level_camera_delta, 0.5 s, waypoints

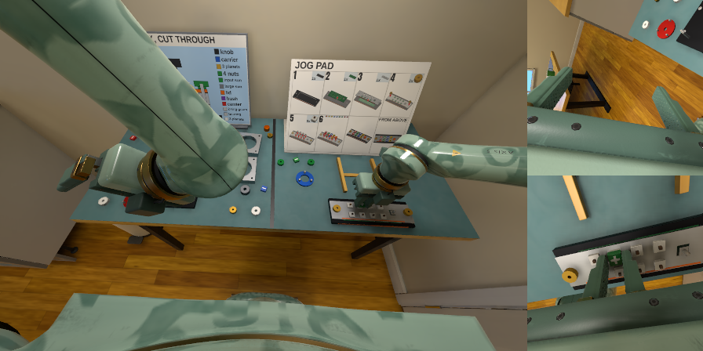R 290 499 243, 0 100 1, 100 0 -6, 20. L -232 265 145, -85 53 7, 53 83 18, 110. Base. Camera 1312, 0 83 56, 100 0 0

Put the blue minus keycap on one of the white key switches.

R449469512499505500500 L500500500
